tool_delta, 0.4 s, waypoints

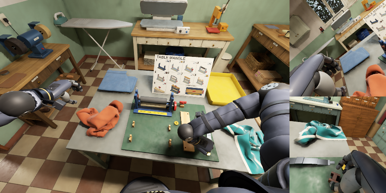R 317 647 231, 22 91 35, 84 0 -54, 21, tips 15 21 125, 15 72 125, 6 44 74, -10 41 65, -22 39 59. L -318 405 357, 5 94 34, -15 35 -93, 44, tips 15 -17 125, 21 -77 126, 4 -76 125, -12 -77 122, -27 -79 109. Base. Camera 707, 0 76 66, 100 0 0

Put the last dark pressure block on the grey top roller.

R490499519499499500500t500500500i500499500m500500500r500500500l500500500 L499500500t500500500i500500500m500500500r500499500l500500500 B500500500
